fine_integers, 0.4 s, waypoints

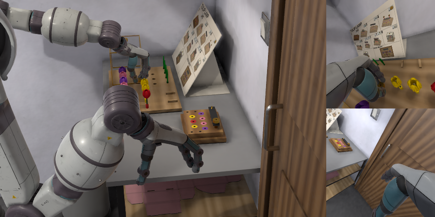R 418 -406 258, 0 0 -100, 100 0 0, 119, tips 21 -13 152, 30 130 154, 6 130 155. L 699 465 80, 1 0 -100, -94 -34 -1, 14, tips 22 -38 153, 34 -72 155, 9 -74 155. Base. Camera -42 -1424 1068, 36 80 -49, 90 -42 -3
41835,-40615,25765,22212,22214,-3,11900,2128,-1347,15194,2996,12956,15361,573,13025,15452,69887,46464,7960,-25645,18065,-104,1430,2170,-3814,15280,3393,-7165,15510,919,-7403,15481,0,0,0

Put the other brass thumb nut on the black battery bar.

41845,-40633,25745,22209,22223,-8,11900,2126,-1344,15195,2996,12954,15362,572,13023,15453,72448,40396,15001,-25666,18091,-52,0,2243,-4730,15058,3283,-6715,15321,898,-6919,15302,-8,-15,-1
